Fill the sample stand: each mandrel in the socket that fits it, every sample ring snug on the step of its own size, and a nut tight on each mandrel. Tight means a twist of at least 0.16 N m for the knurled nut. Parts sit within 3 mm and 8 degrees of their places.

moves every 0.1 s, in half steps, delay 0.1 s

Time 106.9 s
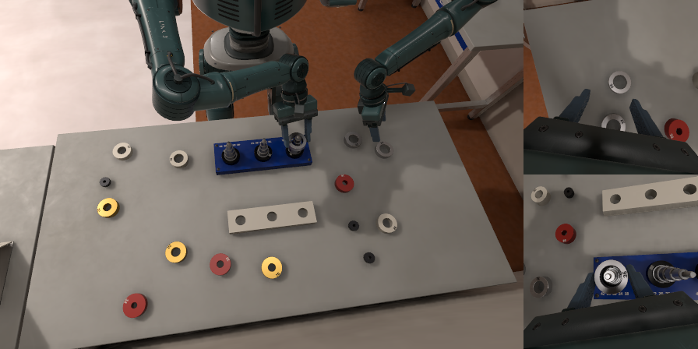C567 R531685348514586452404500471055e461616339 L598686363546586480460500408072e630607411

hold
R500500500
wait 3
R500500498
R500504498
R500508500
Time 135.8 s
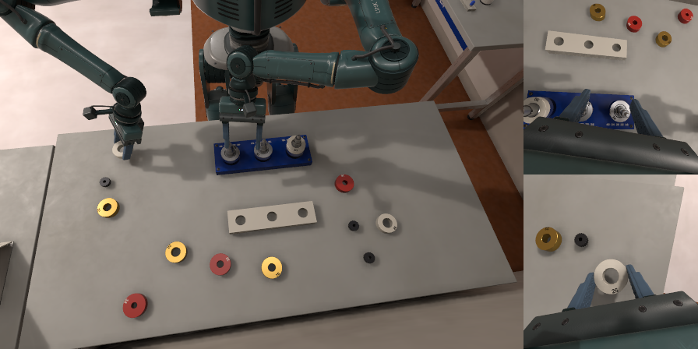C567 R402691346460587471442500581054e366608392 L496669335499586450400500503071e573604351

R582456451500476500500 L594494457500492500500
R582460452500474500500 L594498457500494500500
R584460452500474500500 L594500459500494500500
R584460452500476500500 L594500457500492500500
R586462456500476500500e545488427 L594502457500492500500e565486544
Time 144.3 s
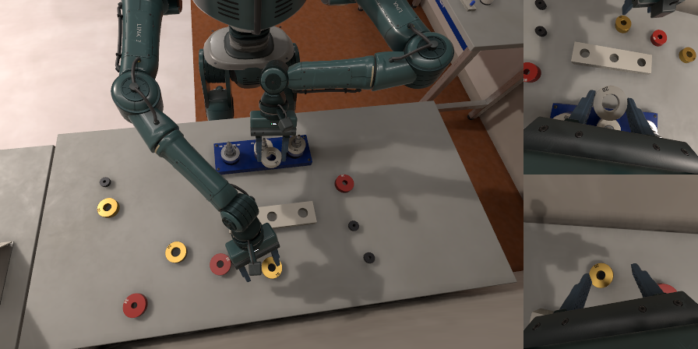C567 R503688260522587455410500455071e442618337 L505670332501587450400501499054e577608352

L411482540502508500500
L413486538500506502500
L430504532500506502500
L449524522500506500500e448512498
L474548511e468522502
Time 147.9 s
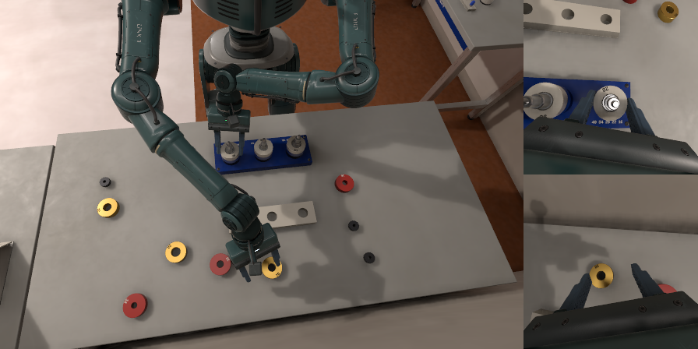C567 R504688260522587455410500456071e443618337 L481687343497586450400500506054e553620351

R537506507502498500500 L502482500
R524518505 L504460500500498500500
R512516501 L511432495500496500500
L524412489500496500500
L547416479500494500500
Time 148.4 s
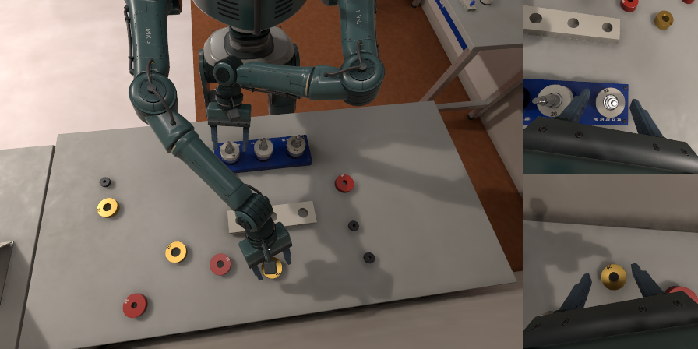C567 R511690261522587456411500455071e450620338 L483676342498587450400500504072e557613349

L570434470500494500500
L589462464500494500500
L597484461500494500500e598478522
L602496460e601482532
L603500462500496498500e600482538
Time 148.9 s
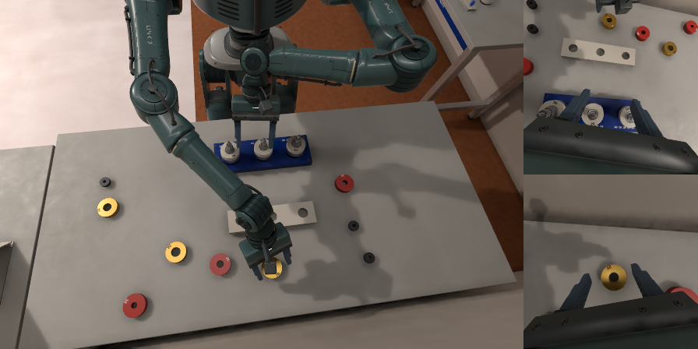C567 R511690261522587456411500455071e450620338 L505664333500587450400500499072e583605354

L603502466500494498500
L604500470
L606498474498496500500
L607502481498494500500e584492569
L607502485500494500500e576490572
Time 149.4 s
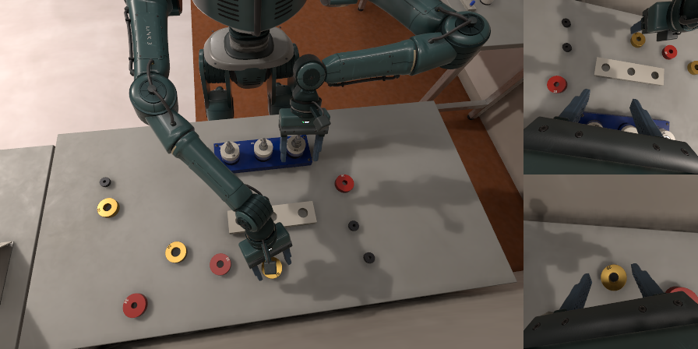C567 R511690261522587456411500455071e449620338 L534664325503587450400500495072e608603370

L608500489500496500500e569492581
L609502495500496500500e564496586
L607504499500494500500e554500585
L595520499500494498500e542504571
L579538499500496498500
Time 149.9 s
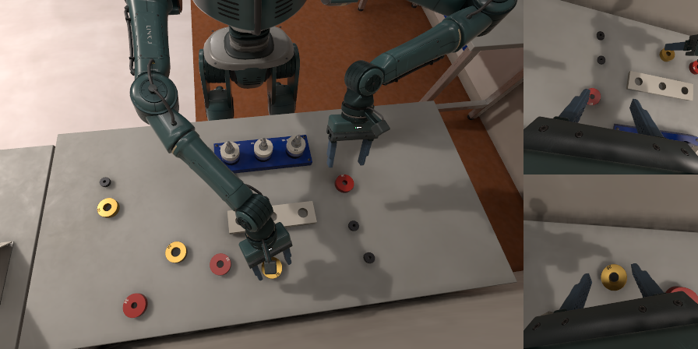C567 R511690261522587456411500455071e450620338 L564665323505587450401500490072e624602392

L556550501
L538556501500498500500
L524562499
L514564500
L506556501
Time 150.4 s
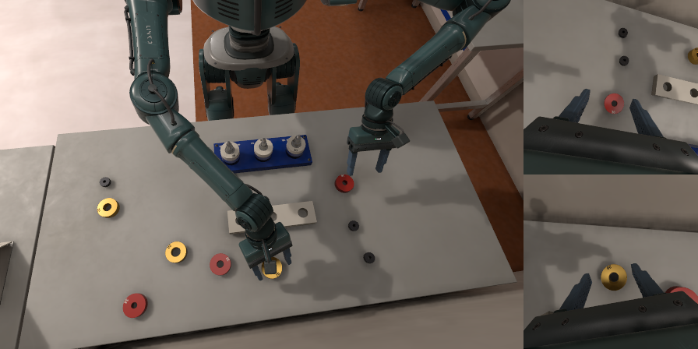C567 R511690261522587456411500455071e450620338 L576680322506587451401500488072e626608397

L502542500
L500524500
hold
hold
hold
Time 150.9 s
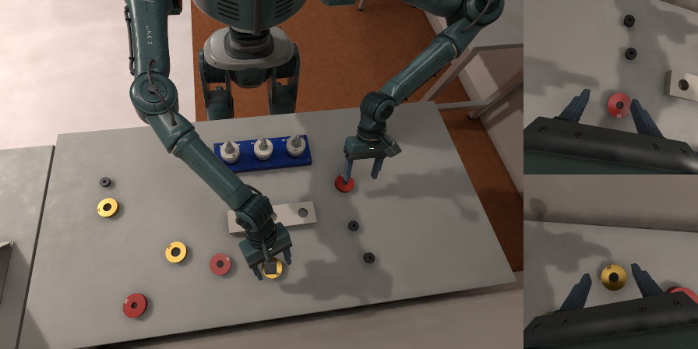C567 R511690261522587456411500455071e450620338 L576688323506587451401500488072e626610396

hold
R498512502
R498526502
R496538503
R498542502
R498538502
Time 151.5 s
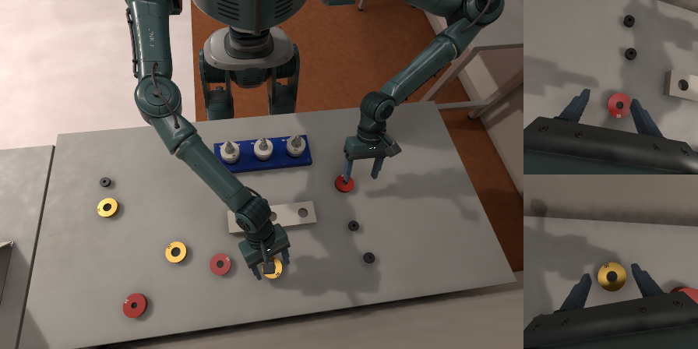C567 R510698262522587456411500455071e451624339 L576688323506587451401500488072e626610396

R498528500
R500514500
hold
hold
R498500500500502500473
hold
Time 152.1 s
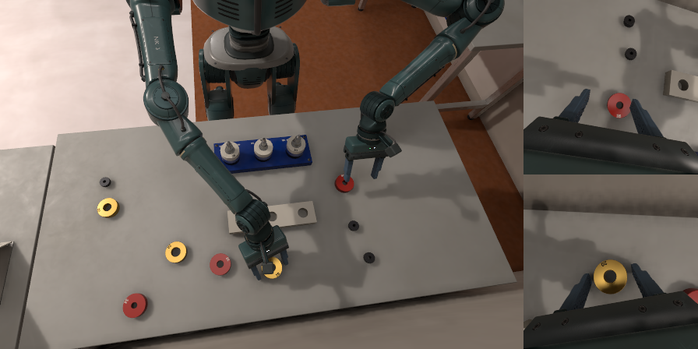C567 R510701262522587456411500455071e453626340 L576688323506587451401500488072e626610396

hold
R500500500
hold
hold
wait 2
R500480504500502500500 L480496498
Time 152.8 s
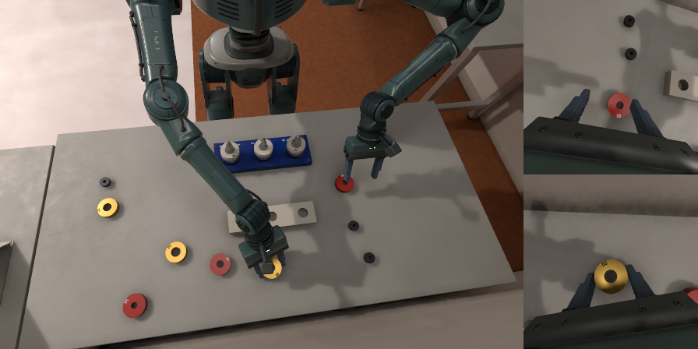C567 R510701262522587456410500455055e453626340 L576688323506587451401500488072e626610396

R498462514500506500500 L462494495e489498473
R499448538500508498500 L464504496e485502470
R496448566500510498500 L476516497e488510478
R496450586500510500500 L488516501e492510487
R495458596500510500500 Le497504496
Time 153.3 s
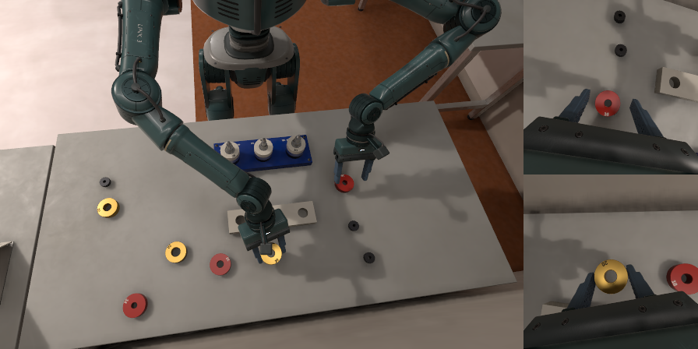C567 R509691272519586454408500462055e442618337 L569689322506587451401500488072e623611390

R494460602500510500500
R494464604502510500500
R496464602502510500500
R496464602502512502500
R496464602500512502500e492480499
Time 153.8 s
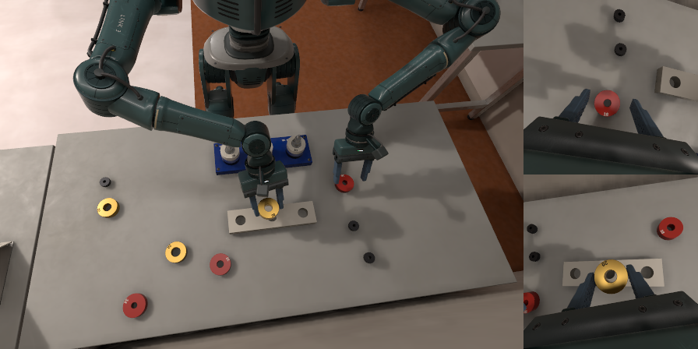C567 R507680303514587452404500472055e429609336 L569690322506587451401500488072e622612390

R494464602500510500500e502478498
R494464602502510500500
R494464604502512500500
R496464604500512502500
R496470604500510502500
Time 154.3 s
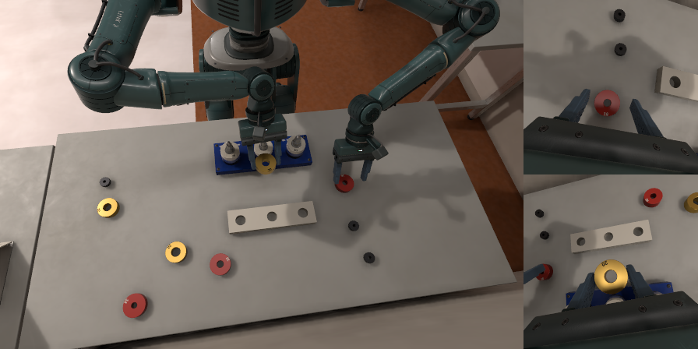C567 R506670331509586451401500483055e432606336 L569690322506587451401500488072e623612390

R495490588500508500500
R498512566502508500500e534518498
R499530538e528522501
R500540514e512522501
R500538502e506520503
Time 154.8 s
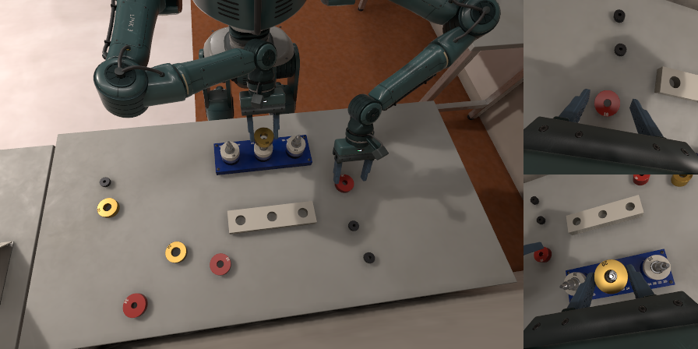C567 R505674346506587451401500488055e439610335 L569690322506587450401500488072e622612390

R500528500e504516502
R502514502e506510503 L500500500
R500504502e502500500
hold
R500498500
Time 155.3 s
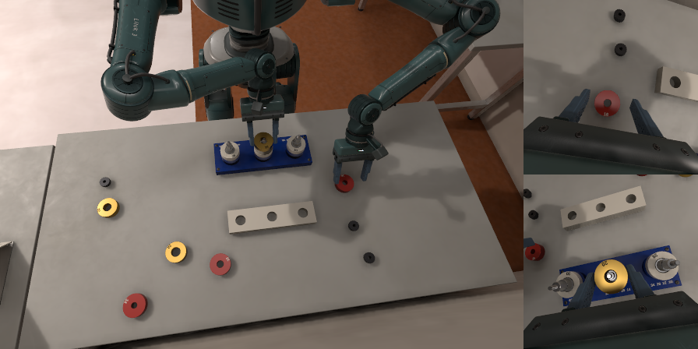C567 R505678346506587451401500488055e440612336 L569690322506587451401500488072e622612390

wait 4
R502500498
R502504498
R502508500
R502510502
R500510502
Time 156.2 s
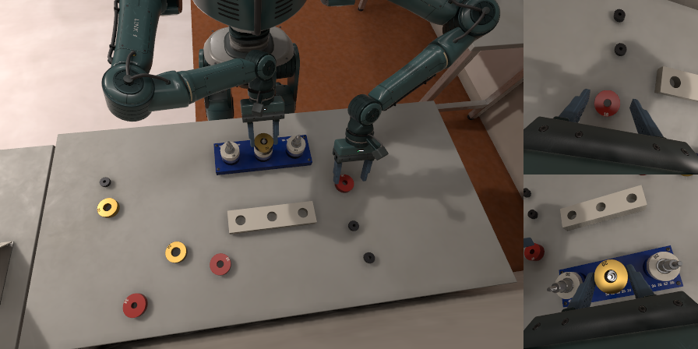C567 R506680345506587451401500488055e440613336 L569690322506587451401500488072e622612390

R500510500
R500510500
R500508500
R500508500
R500508500
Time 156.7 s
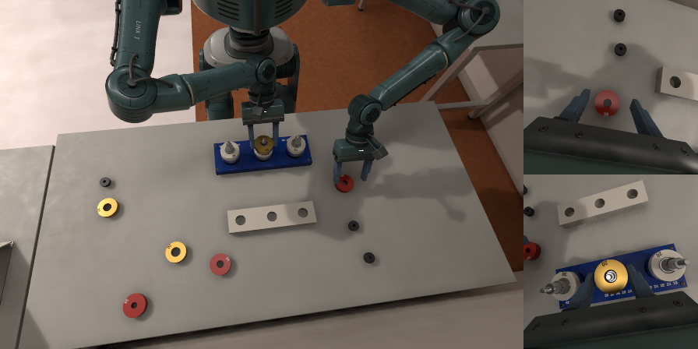C567 R506683345506587451401500488055e440615336 L569690322506587451401500488072e622612390

R500508500
R500508500
hold
R500500500500500500500
hold
hold
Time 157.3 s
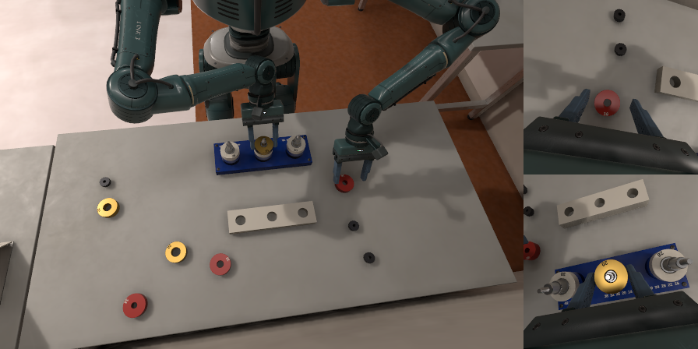C567 R506683345506586450401500488055e440616336 L569690322506587451401500488072e622612390

hold
hold
hold
R500500500500500500512
hold
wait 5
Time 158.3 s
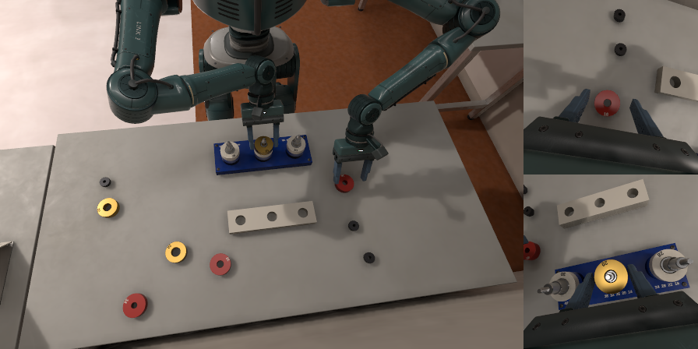C567 R506683345506586450401500488067e440616336 L569690322506587451401500488072e622612390

hold
R500496500502502500505
R498478498
R493460489500502500500
R478448465498504500500
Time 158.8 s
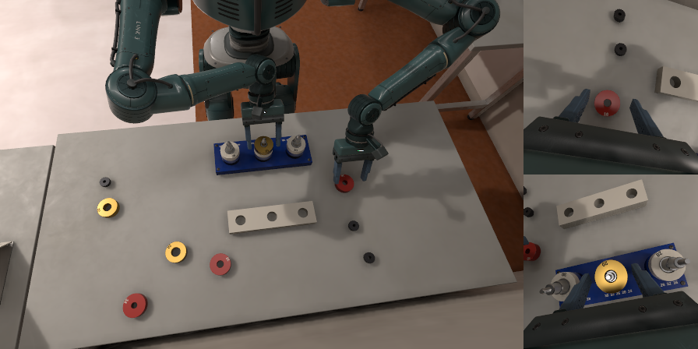C567 R505680345506587451401501489072e439613336 L569690322506587451401500488072e622612390

R463448439500506500500
R453460422500506500500
R446474411e422462513
R445482409500504500500
R443484406500506500500
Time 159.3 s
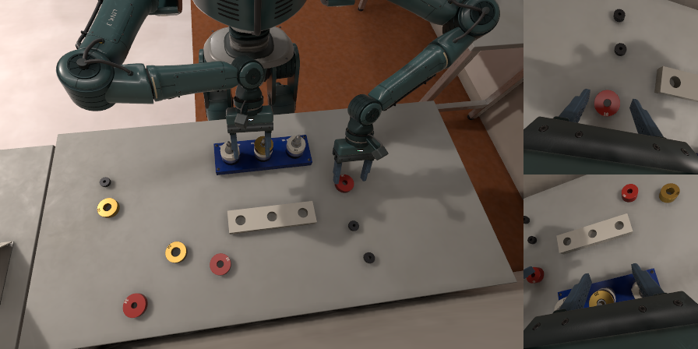C567 R495670329504587450400500493072e423604337 L569690322506587451401500488072e622612390

R443486408
R440492410498504500500
R436498412498506500500e455488521
R434504413500506500500e461494520
R431512417500506500500e466500518
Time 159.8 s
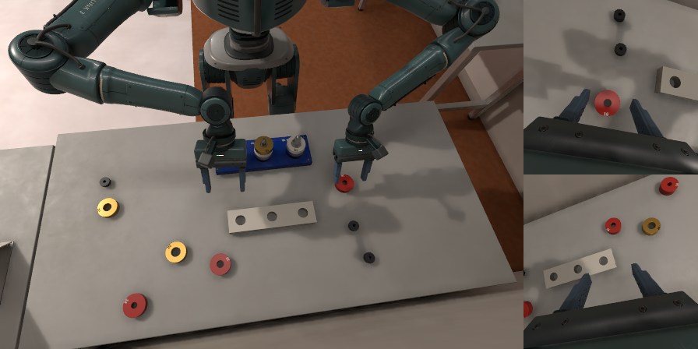C567 R477667301501587450400500498072e404600344 L569690322506587450401500488072e622612390

R429520423500506500500
R426524427498506500500
R424532430
R426540433498504500500
R433550440500506500500
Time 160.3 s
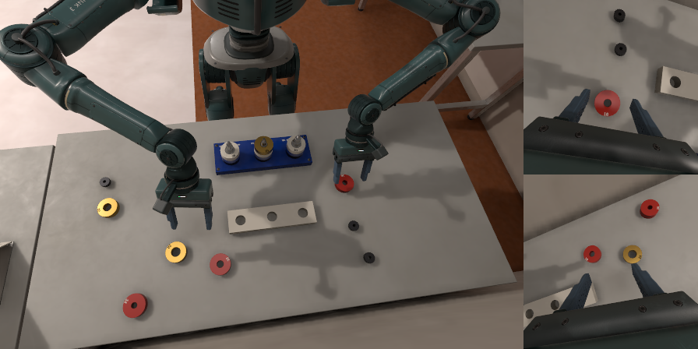C567 R456674281499587450400500503072e397604348 L569690322506587450401500488072e622612390

R449556454
R465556470498502500500
R482550484498502500500
R493540493e511516495
R500522498e506504497
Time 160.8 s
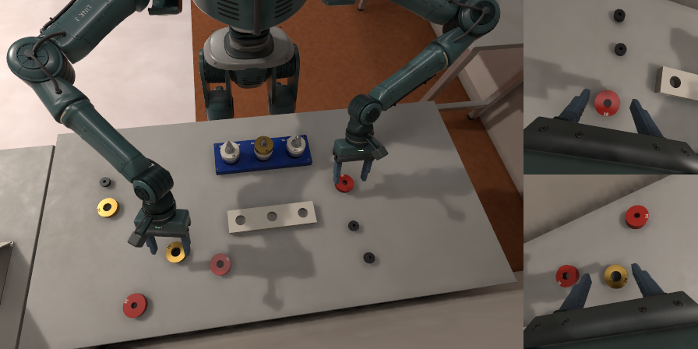C567 R445688272497587450400500506072e399611348 L569690322506587451401500488072e622612390

hold
hold
hold
hold
R498512504
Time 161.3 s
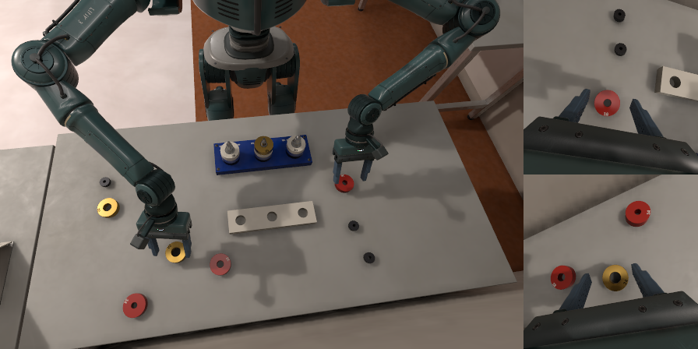C567 R445690272497587450400500506072e399611348 L569690322506587451401500488072e622612390

R497526506
R495538505
R498542504
R498538504
R502528502
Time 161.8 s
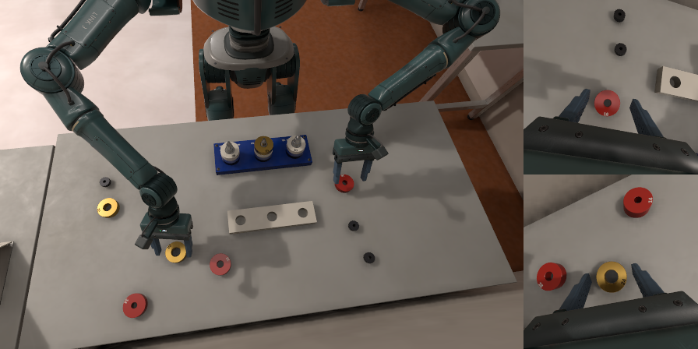C567 R445699273497587450400500506072e401616348 L569690322506587451401500488072e622612390

R502514500
R500504500
hold
R500500500500500500472
hold
hold
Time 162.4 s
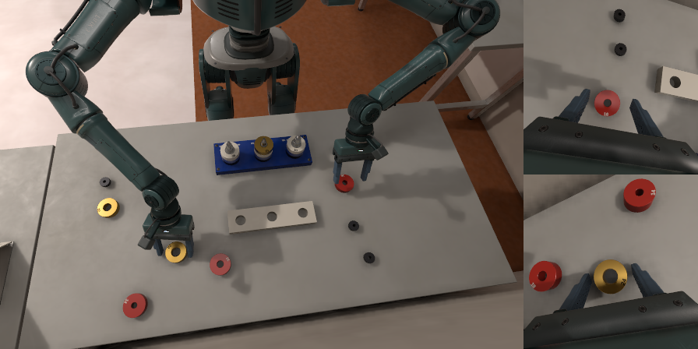C567 R445701273497587450400500506063e401617348 L569690322506587451401500488072e622612390

hold
hold
hold
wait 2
R502482502500498500500
R509464509500496500500
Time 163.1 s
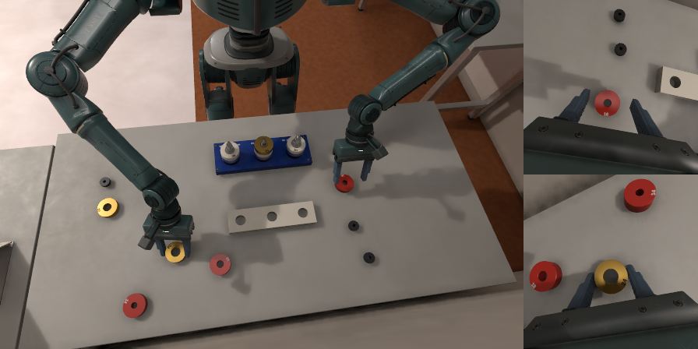C567 R445700273498587450400500505055e401616348 L569690322506587451401500488072e622612390

R531452524500494500500e490470501
R553452545500492500500
R566458558500492502500
R569466565500492502500
R574472567500492500500
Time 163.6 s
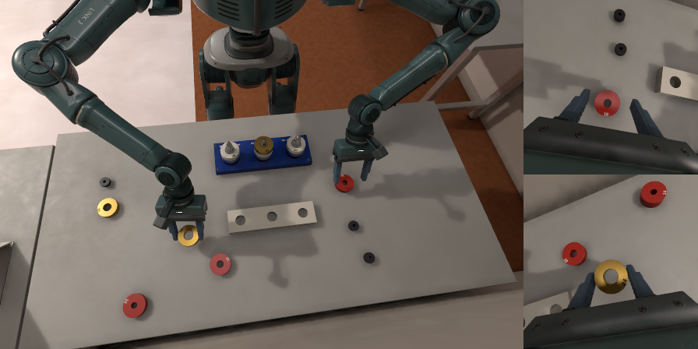C567 R459689285500587450400500498055e400611347 L569690322506587451401500488072e622612390

R574474567500492500500e522494487
R575474565500492500500e526488483
R575474565500492500500
R574474567502492500500
R574474567502490500500
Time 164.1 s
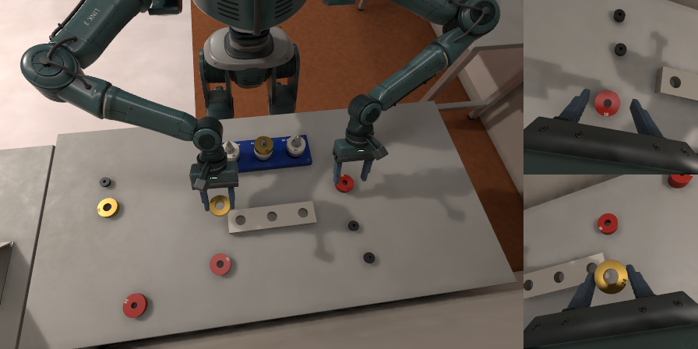C567 R480682303504587450400500491055e408610343 L569690322506587451401500488072e622612390

R574474567500490500500
R574474567500492500500e555498478
R574476567500492500500e565492478
R574474567500492500500e569494480
R573474567500492500500e572500485
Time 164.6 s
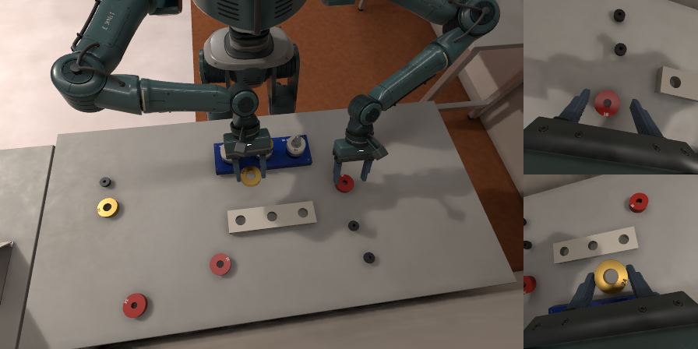C567 R500675322508587451401500483055e424609337 L569690322506587451401500488072e622612390

R574474567500492500500e578498487
R574476567500492500500e584498492
R575474565500492500500e583496496
R573476567502492500500e586498502
R571482565500492498500e584504508
